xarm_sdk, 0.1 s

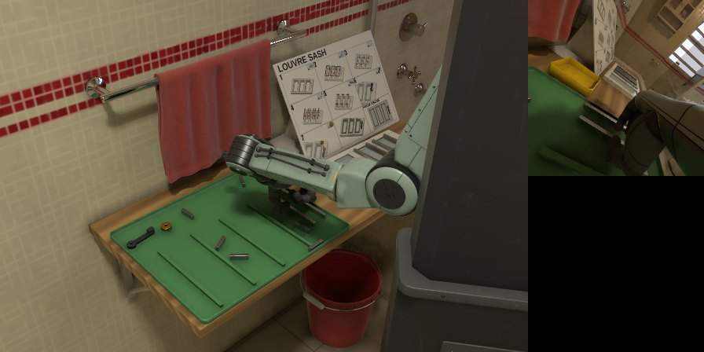R 394 334 22, 9 -8 -99, 72 -68 13, 3, tips 22 41 129, 24 72 130, 8 53 89, -13 48 79. Base. Camera -695 205 832, 82 15 -55, 18 -98 0
arm.set_servo_cartesian([394.1, 334.1, 22.4, 172.8, -0.2, 46.9])
arm.set_gripper_position(18)
arm.move_thumb(22.5, 40.6, 128.6)
arm.move_index(24.1, 71.9, 130.4)
arm.move_middle(7.9, 52.6, 89.1)
arm.move_ring(-13.2, 48.3, 79.4)
base.move(0.0, 0.0, 0.0)

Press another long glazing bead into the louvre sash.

arm.set_servo_cartesian([394.1, 333.4, 20.3, 172.9, 0.0, 46.7])
arm.set_gripper_position(17)
arm.move_thumb(22.6, 41.2, 128.6)
arm.move_index(24.0, 71.7, 130.3)
arm.move_middle(7.9, 52.7, 89.4)
arm.move_ring(-13.1, 48.2, 79.1)
